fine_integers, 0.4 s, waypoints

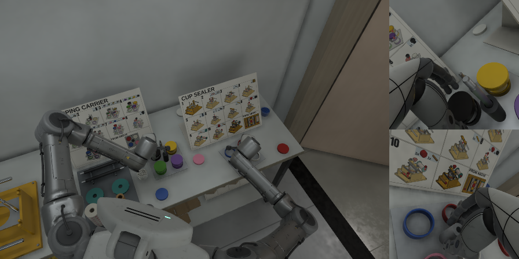R 695 -261 42, 0 0 -100, 100 -8 0, 27, tips 15 28 134, 26 70 136, 6 72 135, -11 44 72. L 618 173 64, 1 0 -100, -94 -35 -1, 64, tips 11 -7 134, 26 -87 136, 7 -87 135, -11 -44 68. Base. Camera -43 -146 1203, 58 10 -81, 16 -99 -1
69524,-26057,4157,23088,21275,-38,2667,1484,2789,13412,2566,6992,13563,648,7159,13530,-1063,4352,7168,61785,17334,6387,-25751,17824,-169,6403,1135,-671,13449,2607,-8692,13578,665,-8697,13524,-1072,-4438,6763,0,0,0

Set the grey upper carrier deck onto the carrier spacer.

69527,-26055,4234,23086,21273,-31,1815,1500,2800,13423,2570,6041,13571,647,6360,13535,-1063,4423,7156,61835,20407,10553,-25404,18372,-107,6615,1131,-895,13399,2607,-9165,13574,664,-9140,13522,-1070,-4316,7123,-9,14,3
